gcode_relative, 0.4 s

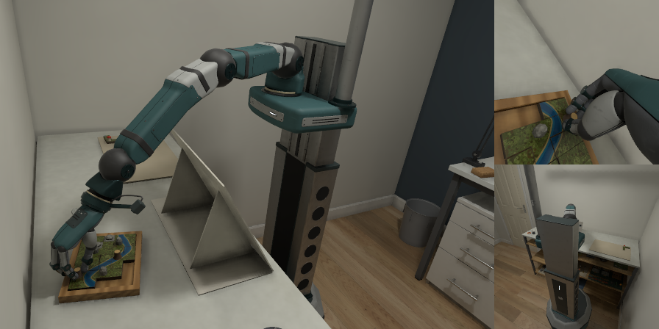R 754 327 38, 2 4 -100, 93 38 3, 7, tips 15 34 124, 21 57 125, 4 55 125. Base. Camera 759 982 584, -47 -78 -42, -87 48 10

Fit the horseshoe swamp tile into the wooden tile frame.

G91 G1 X-0.5 Y-1.1 Z6.9 A0.0 B0.0 C0.0 S29.1
M100 (thumb) 0.4 -13.8 0.5
M100 (index) 0.2 14.4 0.1
M100 (middle) -0.4 14.6 -0.2
